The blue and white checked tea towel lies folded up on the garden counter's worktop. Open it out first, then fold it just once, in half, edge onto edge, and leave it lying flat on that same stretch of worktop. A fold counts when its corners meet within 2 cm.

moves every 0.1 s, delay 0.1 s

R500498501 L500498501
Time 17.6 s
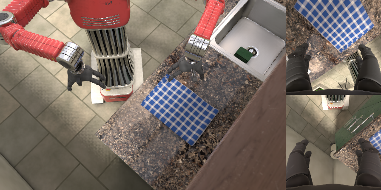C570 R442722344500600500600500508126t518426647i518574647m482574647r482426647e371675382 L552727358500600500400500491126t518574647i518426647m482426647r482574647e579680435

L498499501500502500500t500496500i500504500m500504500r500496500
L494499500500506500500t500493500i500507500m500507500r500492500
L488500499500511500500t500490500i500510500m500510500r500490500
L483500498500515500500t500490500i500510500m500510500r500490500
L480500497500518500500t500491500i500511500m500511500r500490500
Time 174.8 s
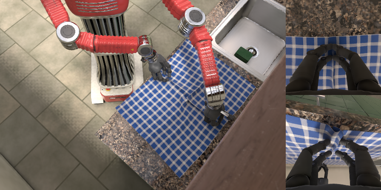C570 R532763373546585476547500588017t518487647i518520647m482511647r482489647e424701391 L591763314526593474429500429000t518502647i518493648m482491648r482506647e556697408

Rt500506500i500494500m500495500r500505500
R500504501t500506500m500495500r500505500
Rt501506500i500494500m500494500r500506500
Rt501507499i500494499m500494499r500506499
Rt501507499i500494499m500493499r500507499
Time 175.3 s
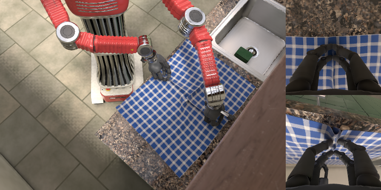C570 R532763373547585476547499588006t518494648i518516647m482506648r482493648e424701391 L591763314526593474429500429000t518502647i518493648m482491648r482506647e556697408

Rt501506499i500494500
hold
Ri500494500
Ri500493499
Rt501506498i500493498m500490496r500510496
Rt501515492i500480490m500477487r500523487
Rt501523486i500468482m500465477r500535477
Rt500526483i500463477m500461472r500539472
R499503500i500463478
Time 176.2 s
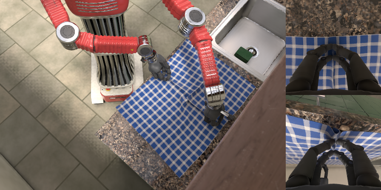C570 R532763373547585476547499588000t518498647i518513647m482505648r482495648e424702391 L591763314526593474429500429000t518502647i518493648m482491648r482506647e556697408

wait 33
R500499500
R499495500
R499489501
R499484502t500520488i500471485m500469480r500531480
R499481502t500514493i500480491m500477488r500523488
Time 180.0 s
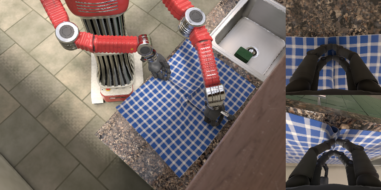C570 R532759373546585476547499588000t518498647i518513647m482505648r482495648e423700391 L591763314526593474429500429000t518502647i518493648m482491648r482506647e556697408

R499483501t500513493i500481492m500478489r500521489
R499490501
R500496501
hold
hold
hold
R500499500
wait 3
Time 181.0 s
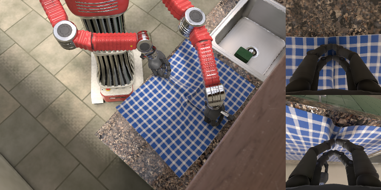C570 R531755373546585476547499588000t518498647i518513647m482505649r482495648e423698390 L591763314526593474429500429000t518502647i518493648m482491648r482507647e556697408

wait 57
R499501503 L499500502
R498503506 L498499504
R496504510 L496498506
R495504513 L494497508
R494504515 L491497509
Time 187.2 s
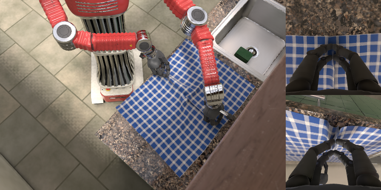C570 R530757376546585476547499588000t518498647i518513647m482505649r482495648e422698389 L590763315526593474429500429000t518502647i518493648m482491648r482506647e558698410

R495504515 L491498509
R495504515 L491498509
R495504515 L490498510
R494504515 L491498510
R495504515 L491499510
